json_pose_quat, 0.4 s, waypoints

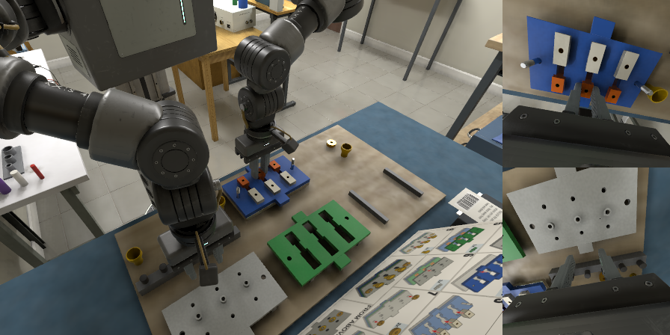R 569 -219 67, 0 0 -100, -15 -99 0, 44. L 454 36 49, 0 0 -100, -14 -99 0, 19. Camera 799 -312 554, -52 48 -71, 68 73 -1
{"right": {"position": [0.569, -0.219, 0.067], "rotation": [0.000, -0.997, 0.075, 0.001], "gripper": 0.044}, "left": {"position": [0.454, 0.036, 0.049], "rotation": [0.000, 0.997, -0.072, 0.001], "gripper": 0.019}}

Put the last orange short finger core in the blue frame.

{"right": {"position": [0.570, -0.218, 0.067], "rotation": [-0.001, -0.998, 0.067, 0.000]}, "left": {"rotation": [0.000, 0.997, -0.077, 0.000], "gripper": 0.034}}
